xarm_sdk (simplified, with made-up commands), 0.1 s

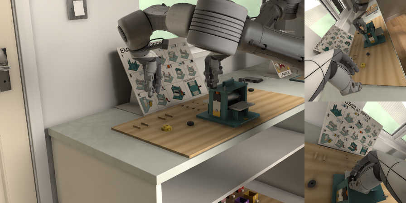R 586 72 911, 0 1 -100, 86 -51 -1, 12, tips 16 34 135, 26 64 136, 7 62 135, -11 43 69. L 567 402 958, 0 0 -100, -50 87 0, 29, tips 15 -28 134, 25 -74 135, 7 -74 135, -12 -74 131. Base. Camera -283 1229 1281, 69 -67 -29, -70 -71 -3
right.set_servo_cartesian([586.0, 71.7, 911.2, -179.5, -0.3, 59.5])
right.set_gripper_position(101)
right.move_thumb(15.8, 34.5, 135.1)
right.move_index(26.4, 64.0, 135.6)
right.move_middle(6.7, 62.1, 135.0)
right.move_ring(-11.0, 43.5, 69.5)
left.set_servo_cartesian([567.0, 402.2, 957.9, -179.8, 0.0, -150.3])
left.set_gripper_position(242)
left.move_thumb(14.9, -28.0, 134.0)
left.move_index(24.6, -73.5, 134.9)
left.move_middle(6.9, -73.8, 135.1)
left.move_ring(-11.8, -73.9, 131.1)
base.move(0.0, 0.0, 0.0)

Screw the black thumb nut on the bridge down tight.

right.set_servo_cartesian([587.0, 72.6, 909.3, -179.9, 0.2, 56.0])
right.set_gripper_position(0)
right.move_thumb(16.8, 43.5, 133.1)
right.move_index(25.4, 60.0, 134.6)
right.move_middle(6.3, 61.1, 135.1)
right.move_ring(-11.0, 44.3, 67.7)
left.set_servo_cartesian([567.4, 402.4, 957.6, -179.8, 0.0, -150.3])
left.move_thumb(14.9, -28.8, 133.6)
left.move_index(24.6, -74.1, 135.0)
left.move_middle(6.9, -74.5, 135.1)
